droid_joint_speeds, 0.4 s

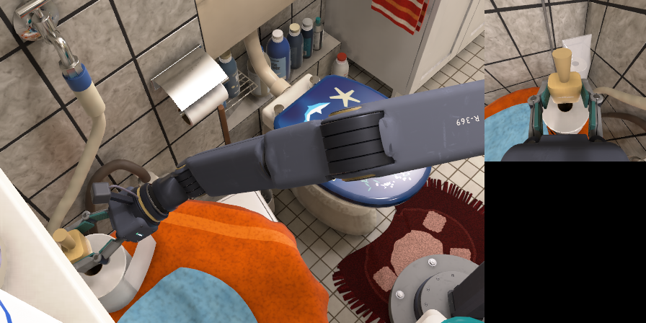R joints -19 81 -30 65 -27 -45 -134, 829 121 446, 85 40 -34, 42 -91 0, 51. Camera 489 380 1183, 10 -49 -86, -100 -5 -8

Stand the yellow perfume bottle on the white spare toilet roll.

[0.01, 0.11, 0.01, -0.10, 0.07, 0.00, -0.04, 0.56]
